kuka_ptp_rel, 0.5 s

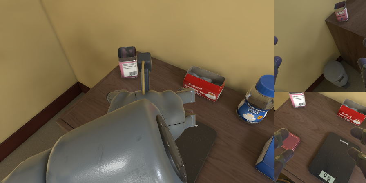R joints 15 56 -23 141 42 -71 113, 609 -151 232, 64 34 -69, 52 -85 7, 112, tips 22 -66 176, 22 65 176, -22 65 176, -22 -64 176. L joints -39 39 57 119 -80 62 -163, 513 460 286, 81 -38 -44, -56 -71 -43, 151, tips 22 88 176, 22 -88 176, -22 -88 176, -22 88 176. Torso joints 680. Camera 415 -278 548, 49 42 -76, 59 -80 -7

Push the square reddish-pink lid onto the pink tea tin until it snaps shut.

R: PTP_REL {A1 14.11, A2 -20.51, A3 -22.28, A4 -10.20, A5 -18.15, A6 -20.63, A7 20.69}
R: GRIP(113.0)
L: PTP_REL {A1 -0.04, A2 -0.07, A3 0.05, A4 0.14, A5 -0.03, A6 0.00, A7 0.04}
